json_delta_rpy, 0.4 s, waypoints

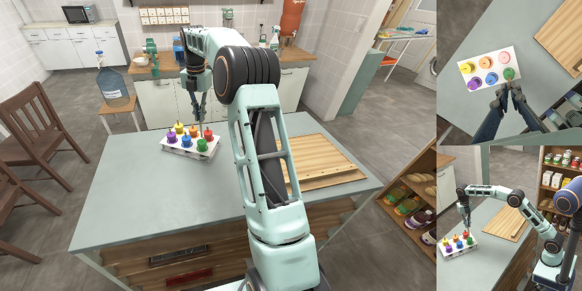R 644 42 226, -1 -1 -100, -56 -83 1, 9. Base. Camera 2 116 643, 72 -17 -67, -23 -97 0

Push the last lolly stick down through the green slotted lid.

{"arm": {"position": {"x": 0.8, "y": 1.1, "z": -10.4}, "rotation": {"roll": 0.0, "pitch": -0.2, "yaw": 0.0}, "grip": 0.00}, "base": {"forward": 0.0, "left": -0.1, "turn_left": 0.0}}
